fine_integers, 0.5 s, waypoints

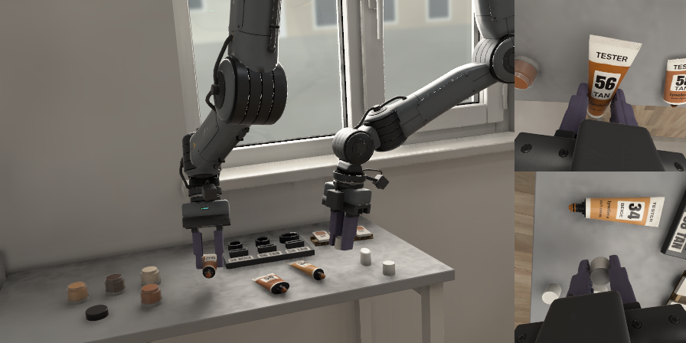R 198 -12 822, 8 16 -98, 100 2 8, 24. L 310 250 823, -31 22 -92, -56 -83 0, 31. Base. Camera -583 739 1211, 80 -56 -20, -59 -81 -8
19838,-1230,82207,-21461,-22022,-2570,2429,31000,24953,82321,-28404,8737,5609,3096,0,0,0

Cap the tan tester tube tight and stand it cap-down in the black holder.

17853,-2260,87207,-14195,-24454,-11698,0,26296,18482,88321,-31341,204,4111,2,1,54,-1
